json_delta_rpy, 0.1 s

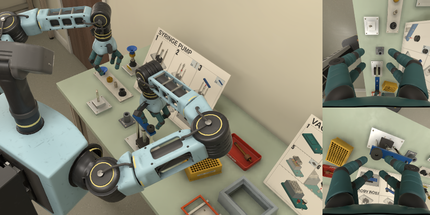R 424 -122 184, 9 0 -100, 0 100 0, 35, tips 18 -26 131, 19 25 131, -19 14 129, -19 -15 129. L 496 149 251, 0 3 -100, 94 -35 -1, 49, tips 19 33 131, 19 -33 131, -19 -33 131, -19 33 131. Base. Camera -255 -612 1069, 59 40 -70, 56 -83 0

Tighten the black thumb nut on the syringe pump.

{"right": {"position": {"x": -7.4, "y": -11.0, "z": 16.7}, "grip": 0.45, "middle": {"middle_x": 0.0, "middle_y": 1.2, "middle_z": 0.0}, "ring": {"ring_x": 0.0, "ring_y": -1.5, "ring_z": -0.1}}, "left": {"position": {"x": 0.4, "y": 0.2, "z": -0.2}}}
